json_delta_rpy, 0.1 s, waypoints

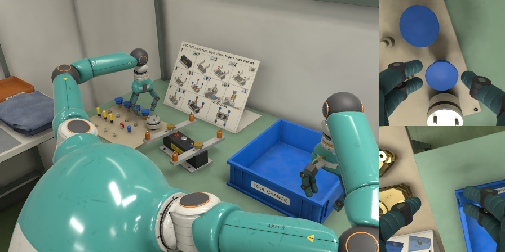R 368 -380 183, 0 0 -100, 15 99 0, 51, tips 0 -34 145, 12 34 147, -12 34 147. L 525 479 50, 0 0 -100, 92 -39 0, 46, tips 0 32 145, 12 -31 146, -12 -31 146. Camera -286 -602 774, 60 61 -52, 69 -72 -4

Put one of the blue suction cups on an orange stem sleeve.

{"right": {"position": {"x": -0.1, "y": 0.9, "z": -0.2}, "thumb": {"thumb_x": 0.0, "thumb_y": 0.0, "thumb_z": -0.2}, "index": {"index_x": 0.0, "index_y": 0.1, "index_z": 0.0}, "middle": {"middle_x": 0.0, "middle_y": 0.4, "middle_z": -0.1}}, "left": {"position": {"x": 0.8, "y": -0.6, "z": -13.3}, "rotation": {"roll": 0.0, "pitch": 0.0, "yaw": -0.3}, "grip": 0.37, "thumb": {"thumb_x": 0.0, "thumb_y": 0.3, "thumb_z": -0.1}, "index": {"index_x": 0.0, "index_y": -0.7, "index_z": -0.1}, "middle": {"middle_x": 0.0, "middle_y": -0.1, "middle_z": -0.1}}}
